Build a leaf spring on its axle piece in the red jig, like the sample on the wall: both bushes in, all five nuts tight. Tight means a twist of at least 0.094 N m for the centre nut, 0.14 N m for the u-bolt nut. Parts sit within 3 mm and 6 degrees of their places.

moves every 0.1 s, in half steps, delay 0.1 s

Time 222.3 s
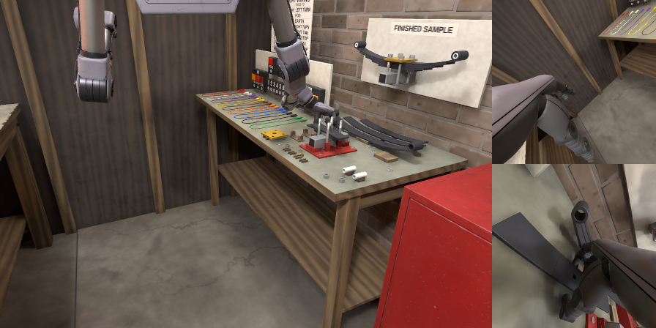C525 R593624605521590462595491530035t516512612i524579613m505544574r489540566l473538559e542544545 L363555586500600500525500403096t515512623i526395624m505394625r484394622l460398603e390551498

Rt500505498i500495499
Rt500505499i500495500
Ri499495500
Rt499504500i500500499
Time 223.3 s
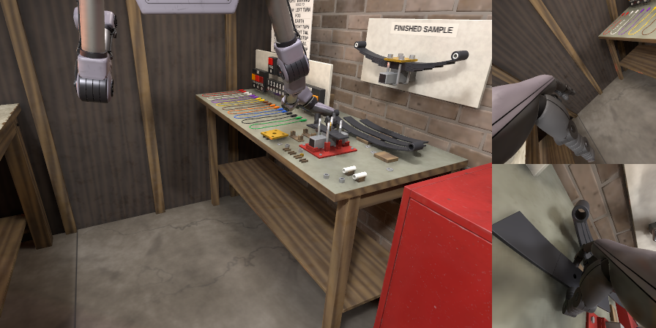C525 R593624605521590462595491530023t514520608i523573609m505544571r489540562l473538557e541544545 L362555586500600500525500403096t515512623i526395624m505394625r484394622l460398603e390551498

Rm500500497r500500497l500500498
Rm500500497r500501497l500500498
hold
R503498499t504521493m500500497r500501498l500501498
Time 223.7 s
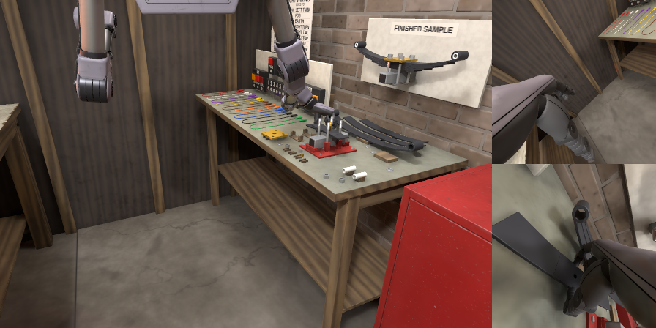C525 R593624605521590462595491530023t514521608i523573609m505544567r488541559l473538554e541544545 L362555586500600500525500403096t515512623i526395624m505394625r484394622l460398603e390551498

hold
R504498500m500501497r500501498l500501498
hold
R502498501
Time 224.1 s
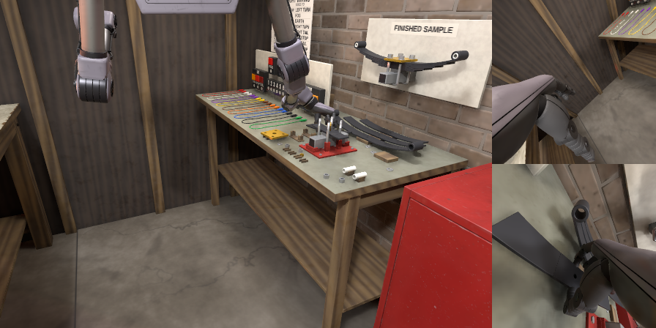C525 R593624605521590462595491530023t514521608i523573609m505545563r488542556l473539552e542544545 L362555586500600500525500403096t515512623i526395624m505394625r484394622l460398603e390551498

Rt505521493r500501499l500501499
R500496500502500501500
R500492500506500502500
R502488501511500505500
R502484501513500506500
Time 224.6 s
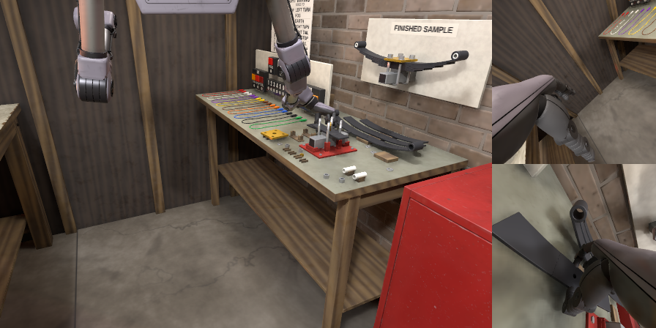C525 R593623604520592465595491530024t515520609i523573609m505545563r488543555l472540551e544544542 L362555586500600500525500403096t515512623i526395624m505394625r484394622l460398603e390551498

R503482502513500506500
R501480503511500505500
R499484502510500504500
R499490502
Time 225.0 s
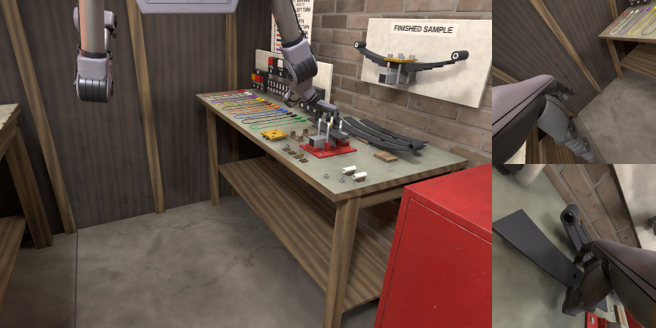C525 R593620605517595473595492529024t515520609i523573609m505545563r488543555l472540551e548544536 L362555586500600500525500403096t515512623i526395624m505394625r484394622l460398603e390551498

R500494500503500502500
hold
hold
hold
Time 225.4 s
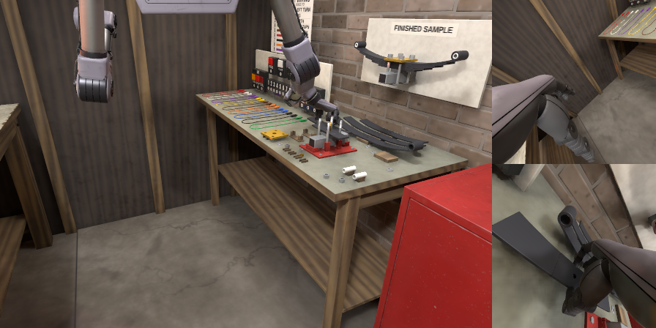C525 R593620605516595474595492529024t515520609i523573609m505545563r488543555l472540551e548544535 L362555586500600500525500403096t515512623i526395624m505394625r484394622l460398603e390551498

hold
hold
R500484500
R500470500
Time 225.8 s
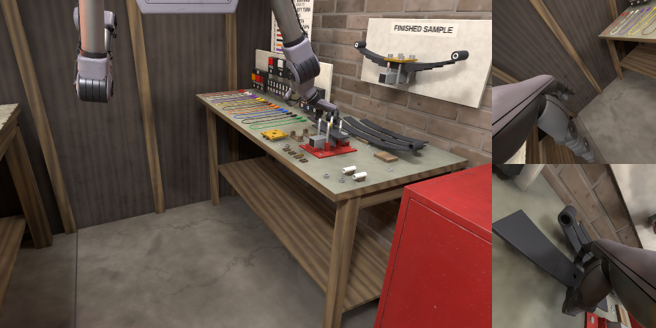C525 R593620605516595474595492529024t515520609i523573609m505545563r488543555l472540551e548544535 L362555586500600500525500403096t515512623i526395624m505394625r484394622l460398603e390551498

R502452504
R501440506
R498428503
R495420497
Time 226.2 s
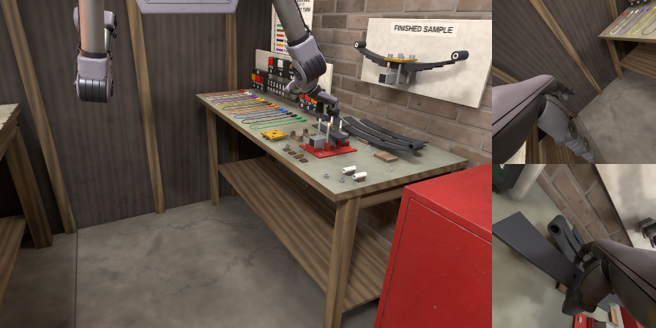C525 R593608605516595474595492529024t515520609i523573609m505545563r488543555l472540551e555541531 L362555586500600500525500403096t515512623i526395624m505394625r484394622l460398603e390551498

R492420486
R494426472
R494446454
R492464438
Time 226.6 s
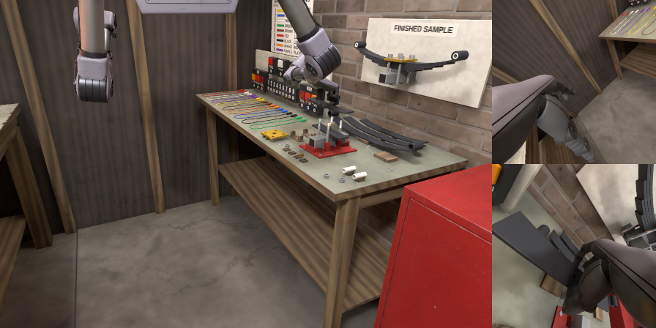C525 R591594601516595475595492530024t515520609i523573609m505545563r488543555l472540551e562537526 L362555586500600500525500403096t515512623i526395624m505394625r484394622l460398603e390551498

R488482429500502500500
R486492425
R486498425
R485498427499502502500
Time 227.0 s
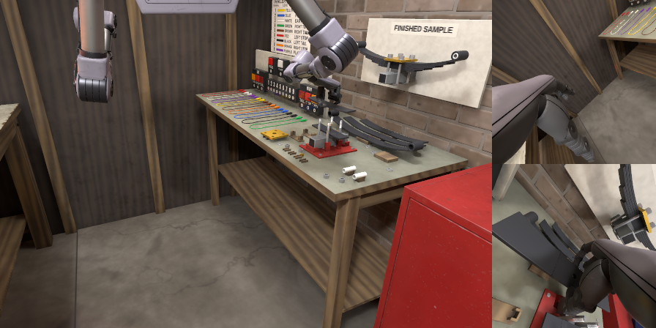C525 R588592584516595475595491529024t515520609i523573609m505545563r488543555l472540551e572529510 L362555586500600500525500403096t515512623i526395624m505394625r484394622l460398603e390551498

R486498425
R484498424
R485498422500502500500
R485496427
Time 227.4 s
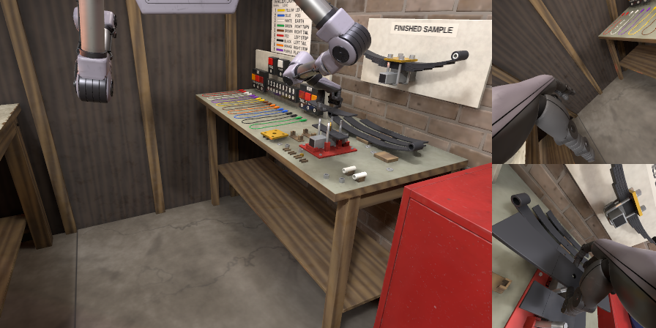C525 R585591571516595475596492528024t515520609i523573609m505545563r488543555l472540551e575523502 L362555586500600500525500403096t515512623i526395624m505394625r484394622l460398603e390551498

R488498436
R491502447
R496510469
R497514489
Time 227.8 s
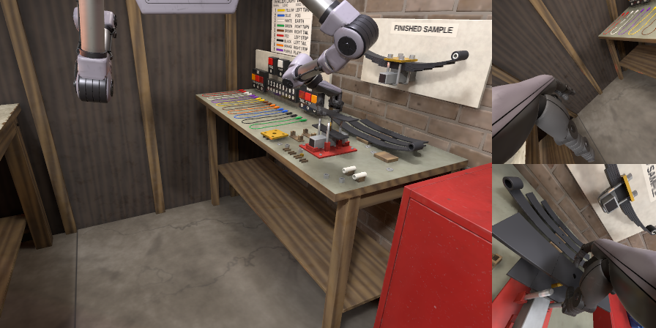C525 R583593558516595475596492528024t515520609i523573609m505545563r488543555l472540551e575518490 L362555586500600500525500403096t515512623i526395624m505394625r484394622l460398603e390551498

R498510499
R500504500
hold
R502498501
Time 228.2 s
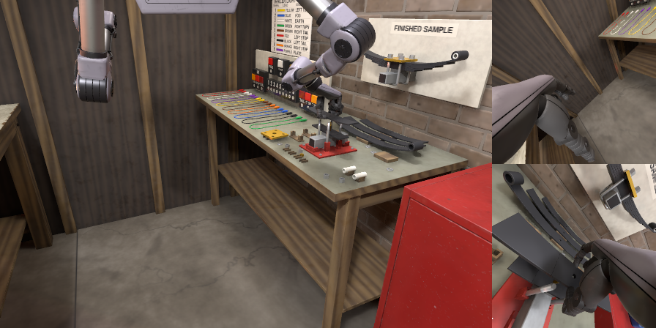C525 R582595557516595475596492528024t515520609i523573609m505545563r488543555l472540551e573520489 L362555586500600500525500403096t515512623i526395624m505394625r484394622l460398603e390551498

hold
R502498501
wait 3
R502498501
R500504500502500504500
R500508500
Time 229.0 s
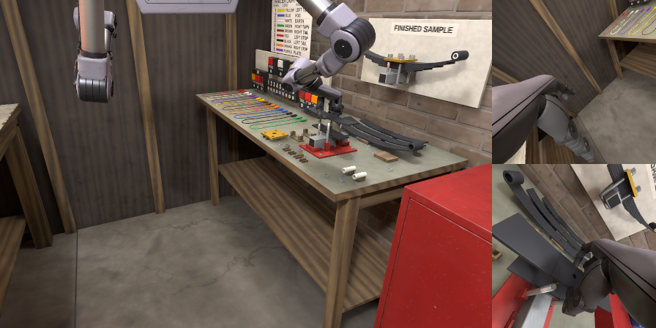C525 R583595557516595474596492528024t515520609i523573609m505545563r488543555l472540551e573520490 L362555586500600500525500403096t515512623i526395624m505394625r484394622l460398603e390551498

R501508498502500504500
R501508498
R501508498
R500508500
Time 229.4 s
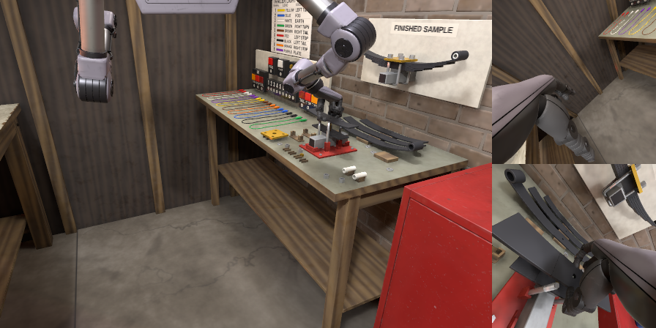C525 R583597557513596476596494528024t515520609i523573609m505545563r488543555l472540551e573520489 L363555586500600500525500403096t515512623i526395624m505394625r484394622l460398603e390551498

R499508502
R501508503
R499510502
R500510500
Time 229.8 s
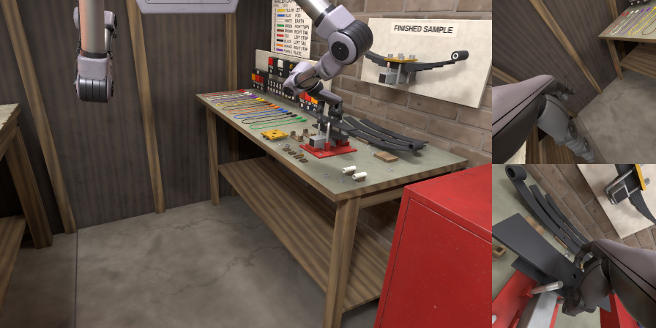C525 R583600557513596476596494528024t515520609i523573609m505545563r488543555l472540551e571521489 L362555586500600500525500403096t515512623i526395624m505394625r484394622l460398603e390551498

R500508500
R500508500
R500508500
R502508501
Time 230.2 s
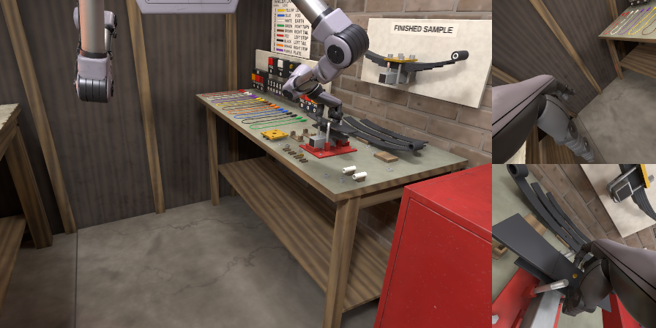C525 R582602557513596476596494528024t515520609i523573609m505545563r488543555l472540551e568524488 L362555586500600500525500403096t515512623i526395624m505394625r484394622l460398603e390551498

R503508502
R502508504
R501508503
R499508502
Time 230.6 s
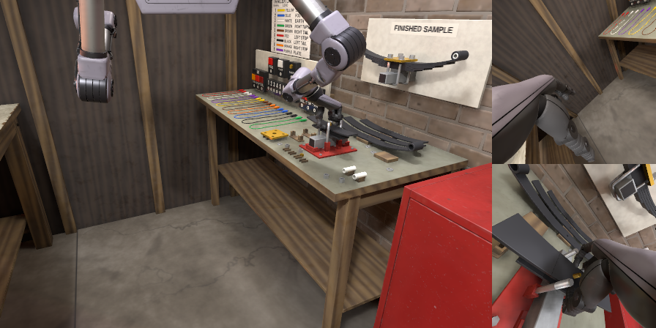C525 R583605557513596476596494528024t515520609i523573609m505545563r488543555l472540551e567526488 L362555586500600500525500403096t515512623i526395624m505394625r484394622l460398603e390551498

R500508500
R500508500
R502510501t504521492i498480492l500501500
R500510500
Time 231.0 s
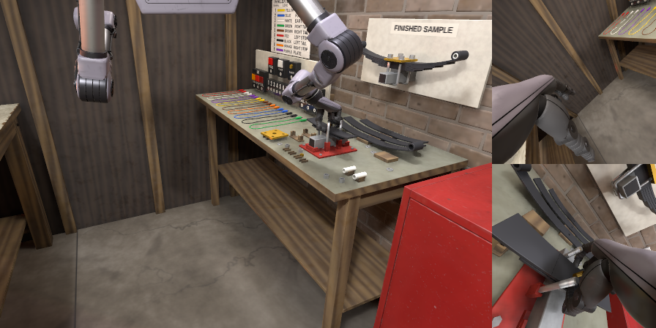C525 R583607557513596476596494528024t515520609i523573609m505545562r488543555l472540551e565527488 L363555586500600500525500403096t515512623i526395624m505394625r484394622l460398603e390551498

R500496500
hold
hold
hold
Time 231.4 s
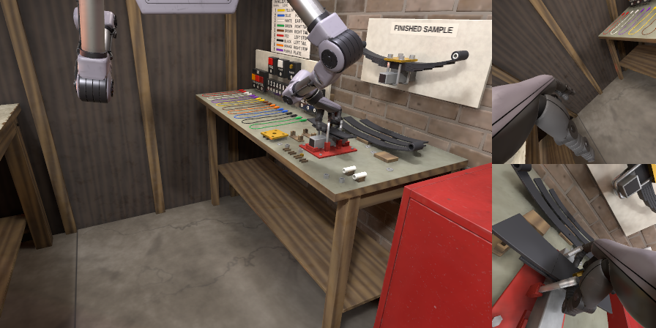C525 R583607557513596476596494528024t516521608i523574610m505545563r488543555l472541551e565527488 L362555586500600500525500403096t515512623i526395624m505394625r484394622l460398603e390551498

hold
hold
hold
R499502502
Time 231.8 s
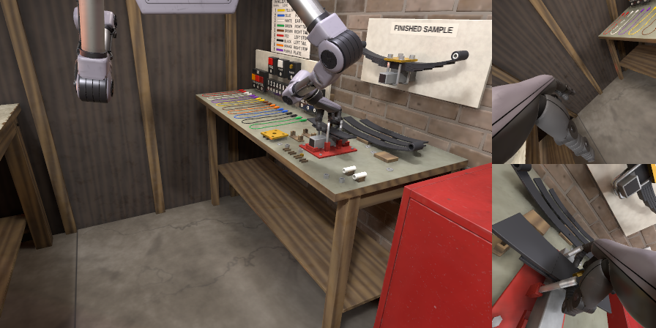C525 R583607557513596476596494528024t516521608i523574610m505545563r488543555l472541551e565527488 L362555586500600500525500403096t515512623i526395624m505394625r484394622l460398603e390551499

R499504502
hold
R500496500
Ri498479490
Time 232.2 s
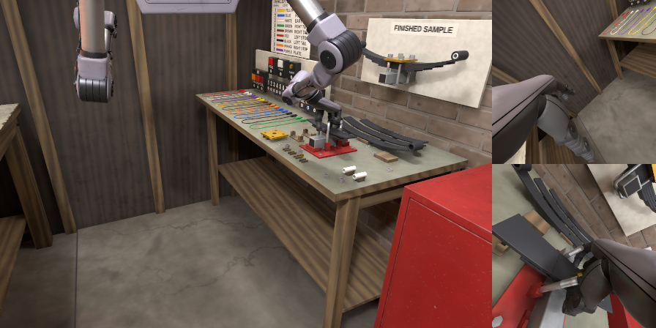C525 R583607557513596476596494528024t516521607i523574610m505545562r488543555l472541551e565527488 L362555586500600500525500403096t515512623i526395624m505394625r484394622l460398603e390551498

hold
hold
hold
hold
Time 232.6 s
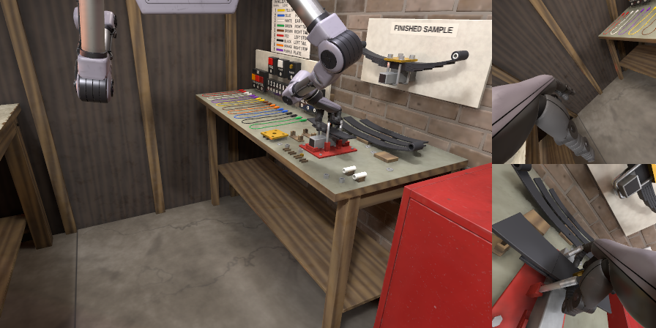C525 R583607557513596476596494528024t516521608i523574610m505545563r488543555l472541551e565527488 L362555586500600500525500403096t515512623i526395624m505394625r484394622l460398603e390551498

R501500503t502513497i499486495
Rt501502500i500497500
Rt500499500i500501500
R500500500
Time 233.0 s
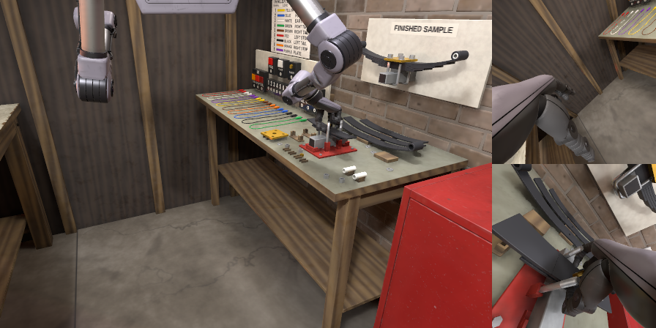C525 R583607557513596476596494528025t516520608i523575611m505545563r488543555l472541551e565527488 L363555586500600500525500403096t515512623i526395624m505394625r484394622l460398603e390551498

Rt500499500i500500499
Ri500500499
Rt500497500i500502500
Ri500502500
Rt501498500
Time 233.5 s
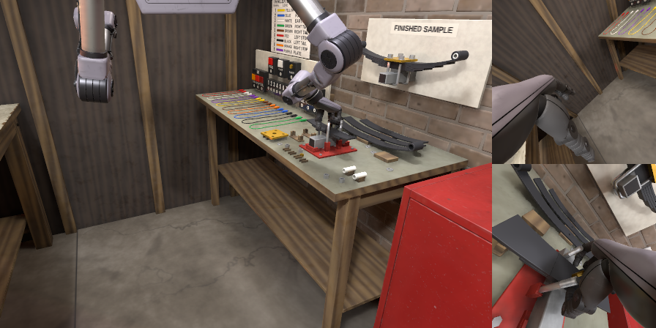C525 R583607557513596476596494528028t516518608i524577610m505545563r488543555l472541551e565527488 L363555586500600500525500403096t515512623i526395624m505394625r484394622l460398603e390551498

Rt501500500
hold
Rt500501500
Lm500513500r500505501
Lm500539491r502528499l503515506
Lm500557468r505560477l510546501
Li500501500m500547453r504559452l513563477
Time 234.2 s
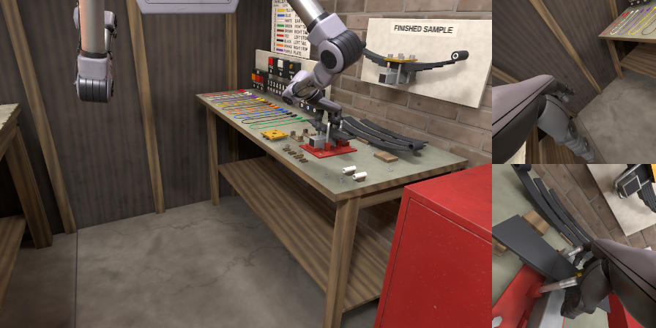C525 R583607557513596476596494528029t517517608i524578610m505545563r488543555l472541551e565527488 L363555586500600500525500403089t515512623i526395624m505420622r485411622l462406607e390551498

Lm500524459r502535451l509547453
Lr500509467
Lr500501487
Lr500500494l500501494
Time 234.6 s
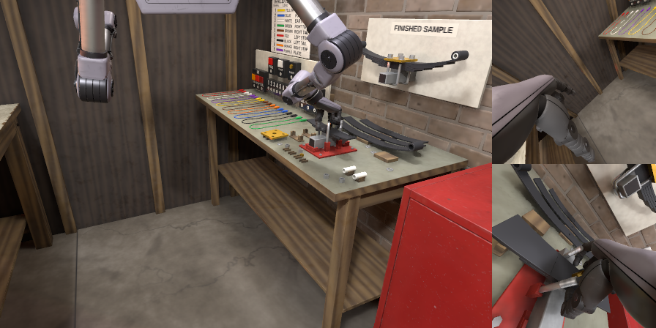C525 R583607557513596476596494528029t517517608i524578610m505545563r488543555l472541551e565527488 L363555586500600500525500403071t515512623i526396624m505456575r489460570l473463564e390551498

R499492502 L503502499t500498501i500501501l500500496
R499470502 L508506498500498496500
R490448505499496502500t500499500 L515514498503496492500i500503501
R470438514501486506500t499499500m500499504r500498504l500499503 L521520497502496489500t500497501i500505501
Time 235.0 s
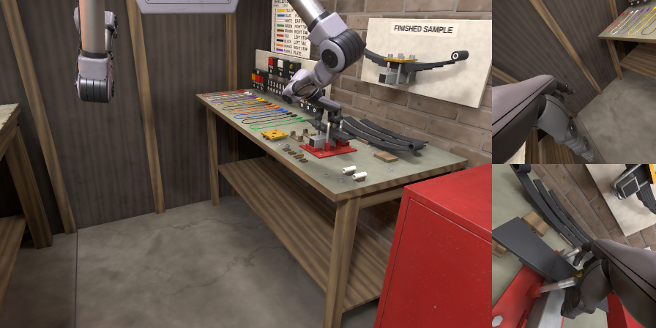C525 R582603557513596476596494528029t517517608i524578610m505545563r488543555l472541551e569523488 L364556586502600500526500403069t515511623i526396625m505456575r489460566l473463560e391551497

R441446529503476511500t499498501m500498507r500499505l501498505 L522522495501496491500t500490503i499512503m500500498r500500499l500499499
R414462547507464516500m500499509r500500506l501498506 L522520495501496491500t500496501i500502500m500500499r500501500l500499500
R393474558509456520500t500498502i500501501r500499506l500498505 L525522494502496489500t500494501i500505501r500500499
R383476559509452523500t500498502m500501504r500499505 L524520496502496489500t500504499i501495499m500500501r500500501l500500501
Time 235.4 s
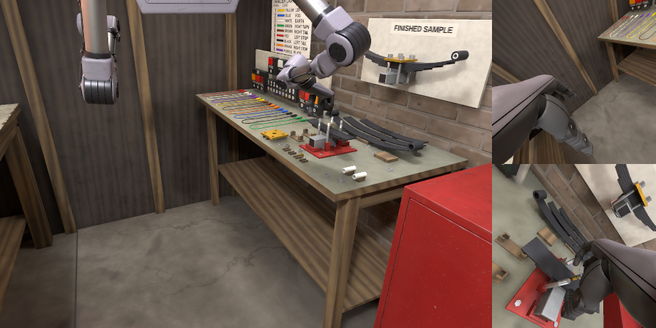C525 R569593565509598482589500546030t516516609i524578610m505543571r488542561l473538557e565526486 L369561585509600501528499404058t515504625i525404627m505456573r489460566l473462559e396552495

R378472558510450525500t500498503i500502502m500500502r500498504l500499502 L525522494502496489500t500500499i500499499
R382472556511450524500m500500502l500500501 L524522496502496489500t500499499i500501499
R382476556511450524500t500498502i500502502 L522522495502496489500i500502499
R378478558510450525500 L521520497502496489500t500496500i500503500
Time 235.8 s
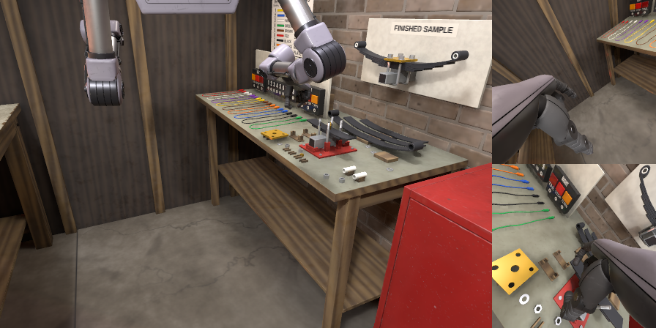C525 R544588577498599490566509574033t516513612i524580613m505543574r489540566l473537559e546537484 L374565584516599503531498405058t515503625i525404626m505456574r489460566l473462560e401552491

R382478560510450525500t500498502i500501502 L521520497504496490500t500495500i500504500
R382474560511450524500 L522522495502496489500t500495500i500505500
R386472558511452524500t500498502i500501502 L523522493502496489500t500496499
R386474561510452525500 L525520494502496489500t500496497i500504498
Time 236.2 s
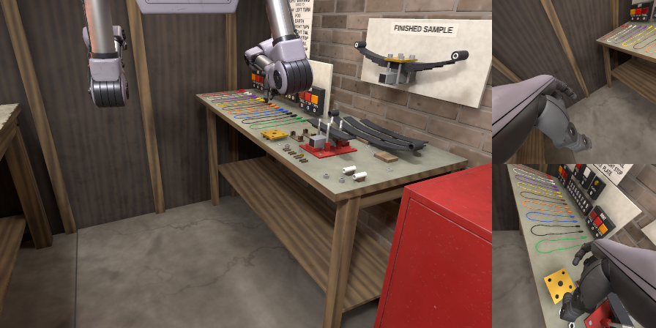C525 R522583588487599494539511592036t515512613i524581615m505543574r489540566l473538559e531544488 L378569583522597505533497406051t516498625i525408626m505456574r489460566l473462560e404552489

R394478559508452524500t500499502i500502502 L525522494502496489500t500495494i500504496
R403480557508456521500 L524522496502496489500i500505494
R413482549507462519500t500499502i500501502 L519520496504496490500t500491500i500509500m500500498r500500498l500500499
R425484540507468516500t500499501 L518516495503498492500t499500499i500500499m500500499r500500499l500501500
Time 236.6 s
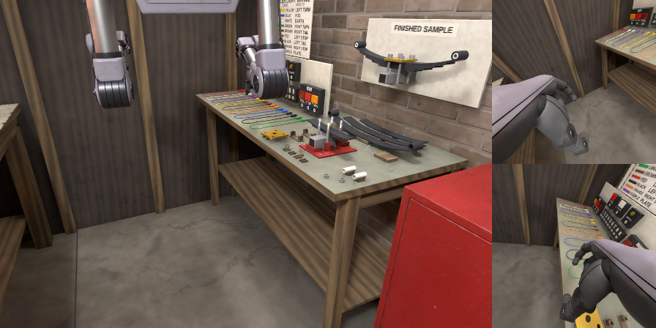C525 R498578602473596493502508600039t515510616i524583617m505543574r489540566l473538559e516551504 L384574582530595507536496407041t516492619i524415621m505456574r489460566l473462560e410552485

R447490528504478512500 L514512497502498494500t500498499i500501499m500500501
R472496515 Lt500491498i499509497m500500499r500500499l500500499
R491500504501496503500 L503502499t501481497i499520496m500500497r500500497l500500497
Lt500503498i500498497m500500501r500500501l500499500
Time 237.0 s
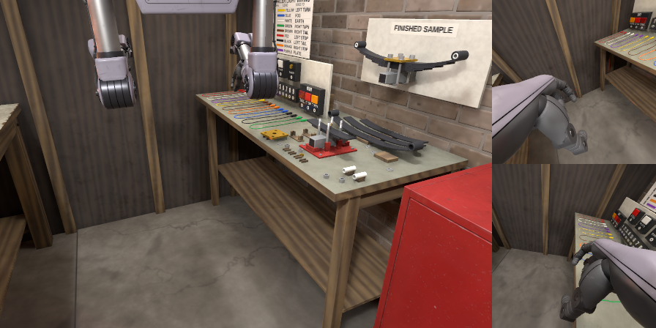C525 R489575607468594492488505599039t515509616i524583618m505543574r489540566l473538559e513552509 L386576581533594509537495407035t515488619i524419620m505456574r489460565l473463559e412552484

Lt500503501i501496500m500500501r500500501
Lt500499500i500500499m500500498r500499499l500499499
Lt500506499i501494500m500500501r500500501l500500501
Li501494499
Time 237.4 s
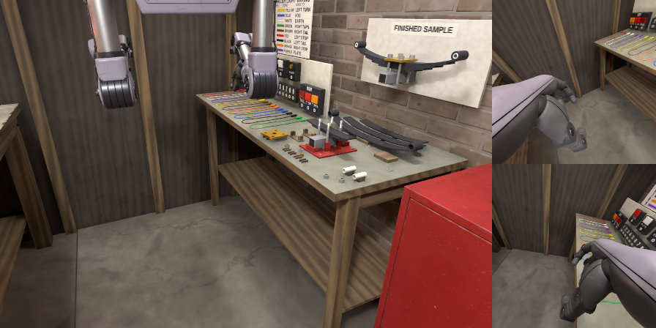C525 R488576607467594492488504599039t515509616i524583618m505543574r489540566l473538559e513552509 L386576581533594508537495407026t516482618i523425618m505456572r489459564l473462558e412552484

R500502500
hold
hold
hold
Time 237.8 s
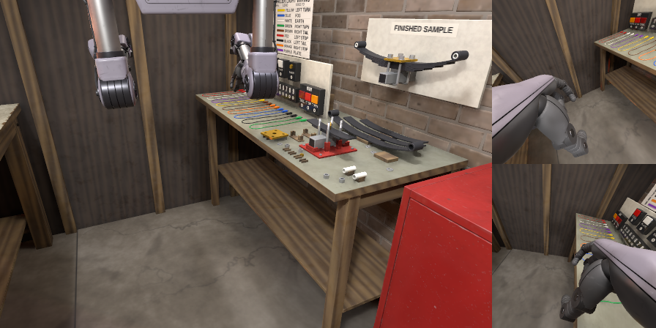C525 R488576607467594492488504599039t515509616i524583618m505543574r489540566l473538559e513552509 L386576581533594508537495407039t516491617i524417618m505457575r489460566l473462560e412552484

B500500499
B502499495
B504497487
B506495478
B508494470
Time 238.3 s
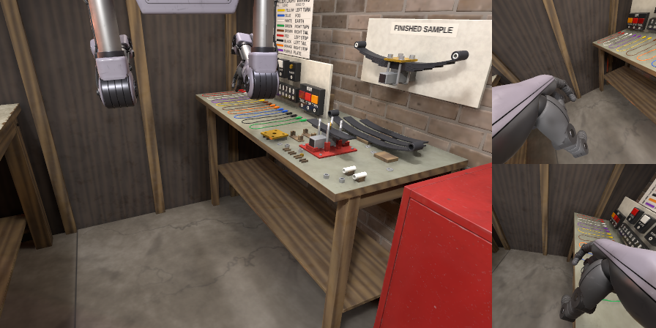C525 R491576607467594493490504599039t515509616i524583618m505543574r489540566l473538559e513552509 L389576584533594508535495406039t516491617i524417618m505457575r489460566l473462560e412552485

B511493464
B513491456
B515489449
B516487443
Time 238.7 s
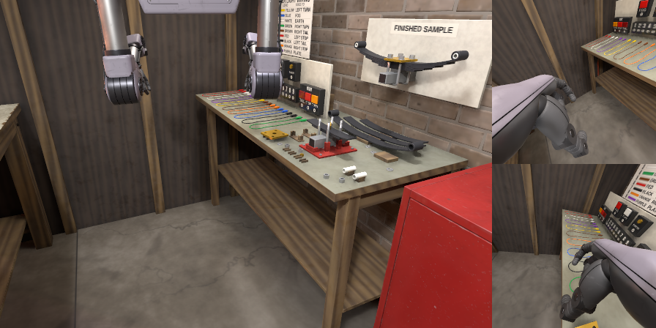C525 R505576608466594496501504600039t515509616i524583618m505543574r489540566l473538559e516552508 L401576597534594504524495403039t516491617i524417618m505457575r489460566l473462560e413552495

B518486437
B519485432
B520484428
B521483422
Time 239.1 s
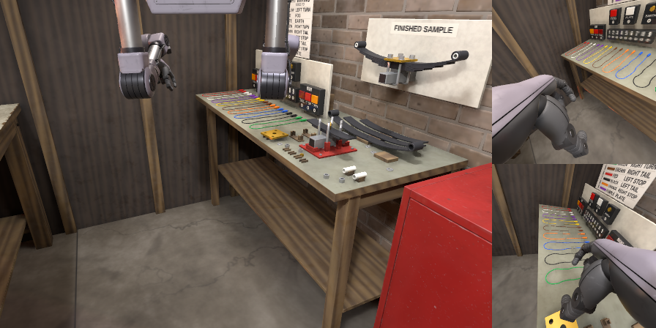C525 R533576606466594504522504597039t515509616i524583618m505543574r489540566l473538559e523552506 L428576617534594497503495400039t516491617i524417618m505457575r489460566l473462560e419552517

B522482419
B523482417
B524481414
B524481413
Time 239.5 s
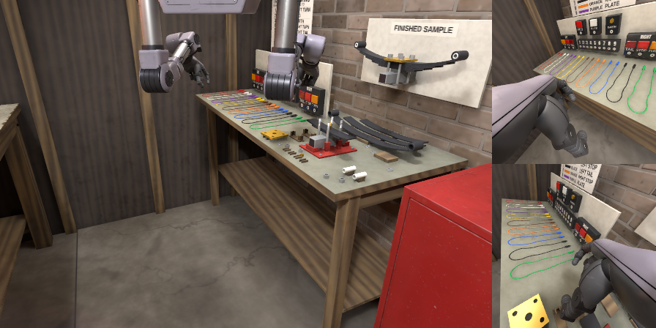C525 R562576597468594512545504589039t515509616i524583618m505543574r489540566l473538559e528552502 L464576633532594489479495402039t516491617i524417618m505457575r489460566l473462560e430552538

R500500500 B524481414
B524480412
B524480413
B524481414
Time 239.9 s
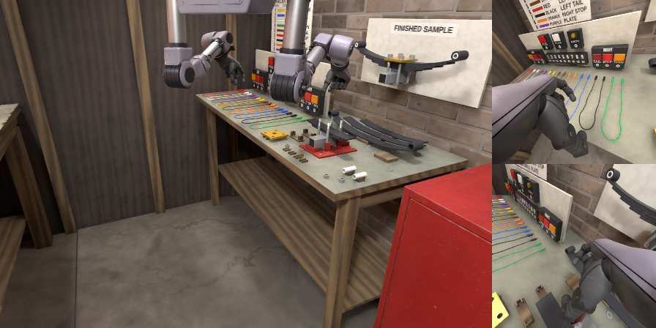C525 R590576580472594519566504575039t515509616i524583618m505543574r489540566l473538559e533552496 L503576639528594481456495411039t516491617i524417618m505457575r489460566l473462560e447552555

B523482416
B522482420
B521483426
B520485430
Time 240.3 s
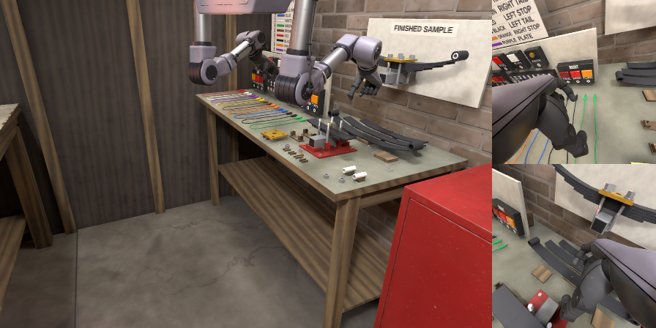C525 R609576561476594525580504560039t515509616i524583618m505543574r489540566l473538559e536552492 L536576637523594476438495422039t516491617i524417618m505457575r489460566l473462560e462552565

B519486434
B517487439
B515488445
B513490452
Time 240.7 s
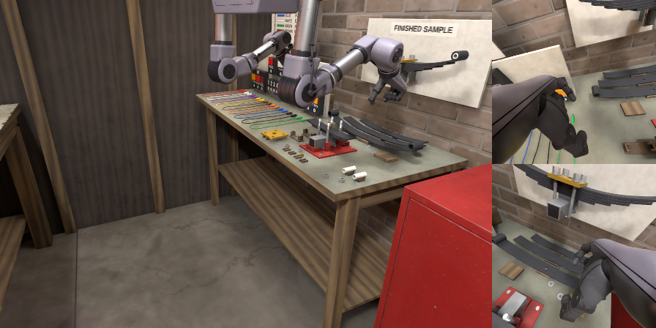C525 R623576540482594529590504543039t515509616i524583618m505543574r489540566l473538559e538552486 L568576629518594471423495436039t516491617i524417618m505457575r489460566l473462560e483552574

B512491459
B510493465
B508494473
B505496482
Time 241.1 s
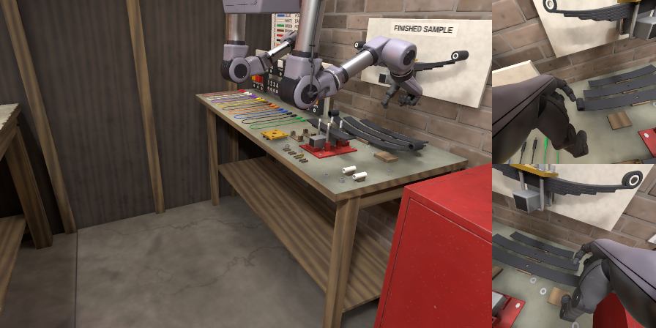C525 R629576528485594531594504533039t515509616i524583618m505543574r489540566l473538559e538552483 L583576622515594470417495444039t516491617i524417618m505457575r489460566l473462560e492552577

B503498490
hold
hold
hold
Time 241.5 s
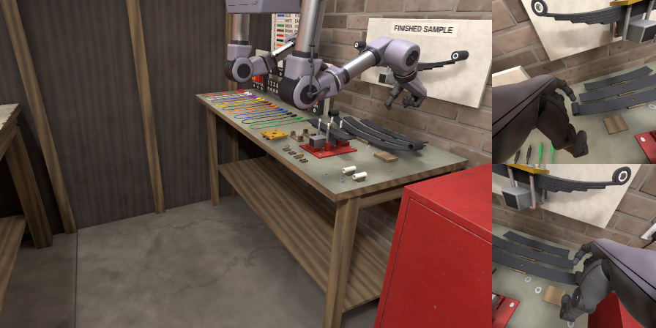C525 R629576526486594531595504531039t515509616i524583618m505543574r489540566l473538559e538552482 L585576621515594469416495446039t516491617i524417618m505457575r489460566l473462560e494552577

hold
hold
R519518514502500501500t500501499i500500499 L523518505498500499500t500500499i500500499
R541538528505500503500t500501498i500499498 L550536510495500497500t500499498i500501498
R565554543510502504500t500504500i500497500m500500499 L580554515490502496500t500497500i500503500m500500499l500500499
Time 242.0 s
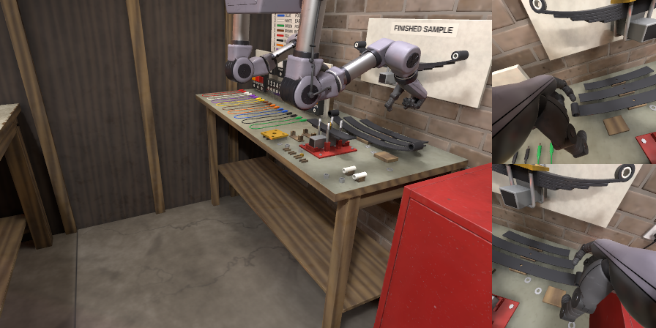C525 R633580528484593532595505532038t515510616i524583617m505543574r489540566l473538559e542552484 L590579621516593468416495446038t516490616i524417617m505457575r489460566l473462560e497552578

R580566550511502505500t500501498i500499498m500501500 L596566516489502495500t500499498i500501498l500501500
R590576559511502505500t500503500i500498500m500500499 L604576518489500495500t500497500i500502500l500500499
R596578561511502505500t500505499i499495499m500500498r500501498l500500499 L607578518488500493500t500494499i500505499m500500498r500500498l500500499
R594578564513502506500t500500499i500499500m500500501r500501500l500500501 L610580520488500493500t500500499i500499500m500500501r500499500l500499500
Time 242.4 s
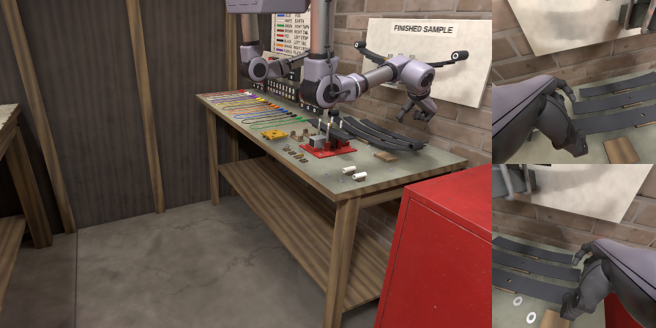C525 R651594540481590539595507531034t515513615i524580616m505544573r489540565l473538559e559552489 L610594624518590459415493447033t516487615i524420616m505457573r489460566l473462559e513552586

R592574565513502506500t500503499i500496499m500500499r500500499l500500499 L615580523490500494500t500497499i500504499m500500499r500500499l500500499
R587566562512502503500t500497498i500503498m500500502r500500501l500500501 L611572523490500494500t499503498i500497498m500500501r500500501l500500501
R577558553511502502500t500501500i500500499m500500501 L599564520492500495500t500499500i500501500
R560552540508504503500t500498499i500503499r500500501 L575554512493500496500t500503499i500497499m500500501
